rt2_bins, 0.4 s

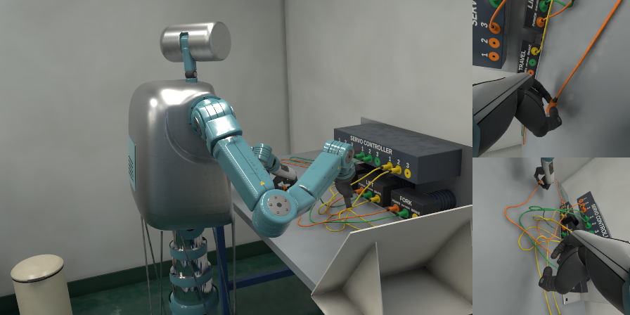R 453 -267 110, 23 -12 -97, 48 88 0, 12, tips 17 28 106, 17 66 108, 6 43 74. L 442 190 20, 7 49 -87, -99 14 0, 4, tips 18 -33 106, 18 -59 108, 7 -45 65. Base. Camera -268 -1443 653, 29 92 -26, 94 -32 -7

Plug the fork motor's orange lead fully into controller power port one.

0 128 128 128 128 128 128 224 128 128 128 128 128 128 128 128 128 131 128 144 128 128 117 255 129 122 125 129 133 125 128 128 127 128 128 128
